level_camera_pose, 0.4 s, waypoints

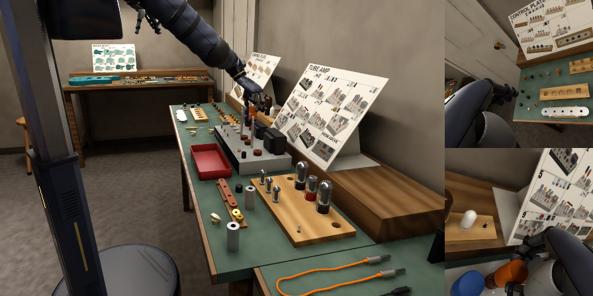R 130 298 1164, 0 100 0, 90 0 -44, 26, tips 15 26 124, 25 67 125, 6 67 125, -11 43 56, -22 42 51. L -354 -4 1445, 0 100 0, -72 0 -69, 96, tips 15 12 123, 21 -106 124, 4 -106 125, -13 -107 122, -28 -104 102. Base. Camera 450, 0 38 92, 100 0 0
R533575541500600500590500456026t500500500i500500500m500500500r500500500l500500500 L412499611500600500428500431096t500500500i500500500m500500500r500500500l500500500 B500500500

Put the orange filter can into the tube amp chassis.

R533578541500600500590500455011t504532488i497483495m499485494l501498501
